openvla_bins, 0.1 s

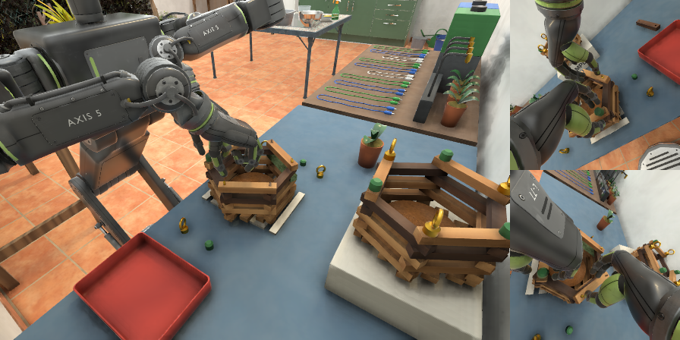R -40 -6 545, 2 79 62, 89 -29 34, 35, tips 15 22 125, 24 71 125, 6 71 125, -10 40 66, -21 39 60. L -105 -38 616, 2 78 63, -81 -35 47, 33, tips 15 -23 124, 24 -71 125, 6 -71 125, -10 -41 66, -21 -39 59. Base. Camera 482, -3 -78 -62

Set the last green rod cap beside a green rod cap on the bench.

128 128 128 128 128 128 93 128 128 128 128 128 128 128 128 128 128 128 128 128 128 128 127 128 128 128 128 128 61 128 128 128 128 128 128 128 128 128 128 128 128 128 128 128 128 128 128
